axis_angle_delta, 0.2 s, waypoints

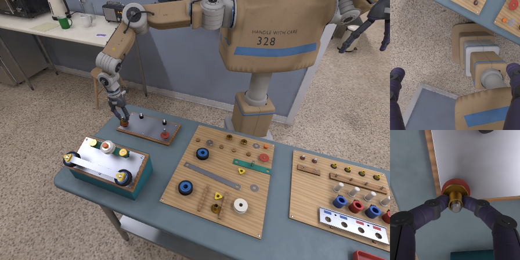R 102 -718 945, 0 0 -100, 57 82 0, 12, tips 0 -14 145, 0 14 146. L 282 201 1341, 0 0 -100, 0 -100 0, 126, tips 0 75 146, 0 -74 147. Base. Camera 915 -449 1653, -70 8 -71, 11 99 0

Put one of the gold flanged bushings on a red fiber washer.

right position: 0.0 0.0 -1.0; rotation: -0.93 -0.25 -0.27 0.1; gripper: 0.0; thumb: 0.0 0.9 -0.3; index: 0.0 -1.4 -0.6
left position: 0.0 0.0 0.0; rotation: -0.53 -0.84 -0.08 0.1
base: 0.0 0.0 0.0
